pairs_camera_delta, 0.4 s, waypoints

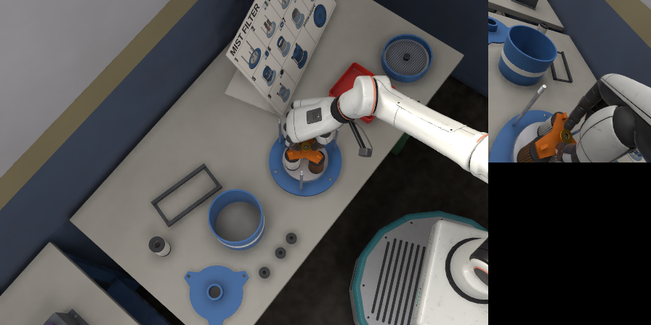R 163 -43 1389, 7 30 95, -100 4 6, 11, tips 22 43 177, 22 88 178, 9 62 106, -14 57 94, -31 55 84. Camera 2308, -9 -31 -95

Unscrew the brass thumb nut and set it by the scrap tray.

position x=+0 y=+0 z=+0 grip=-11 thumb thumb_x=+0 thumb_y=+8 thumb_z=-2 index index_x=+2 index_y=-9 index_z=-3 middle middle_x=+0 middle_y=+0 middle_z=-4 ring ring_x=+0 ring_y=+0 ring_z=-4 little little_x=+1 little_y=+1 little_z=-4
